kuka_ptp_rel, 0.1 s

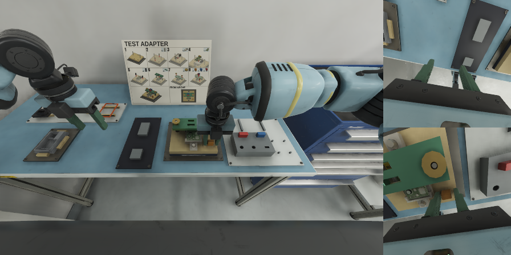R joints 125 25 -103 107 -86 79 81, 455 -73 910, 0 0 -100, 0 -100 0, 32. L joints 122 62 -83 113 96 -99 -128, 455 314 1003, 0 0 -100, 1 -100 0, 62. Torso joints 406. Base. Head 0 50. Camera 190 0 1307, 64 0 -77, 0 -100 0

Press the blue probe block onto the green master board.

R: PTP_REL {A1 0.19, A2 0.08, A3 0.18, A4 -0.09, A5 0.24, A6 0.20, A7 -0.18}
L: PTP_REL {A1 0.03, A2 0.00, A3 0.02, A4 0.07, A5 0.02, A6 -0.02, A7 0.07}
